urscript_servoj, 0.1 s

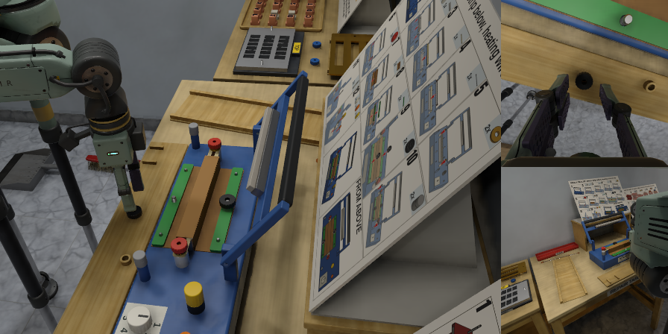R joints 113 107 -80 136 109 -84 8, 467 -214 66, 0 0 -100, 28 -96 0, 39. Torso joints 607. Base. Camera 793 -821 660, -13 76 -64, 99 14 -4
servoj([1.9723, 1.8749, -1.4020, 2.3810, 1.8981, -1.4624, 0.1311])
rq_move(171)
set_torso([0.607])
set_base([0.000, 0.000, 0.0000])

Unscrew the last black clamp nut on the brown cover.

servoj([1.9744, 1.8737, -1.3578, 2.3697, 1.9291, -1.4962, 0.2566])
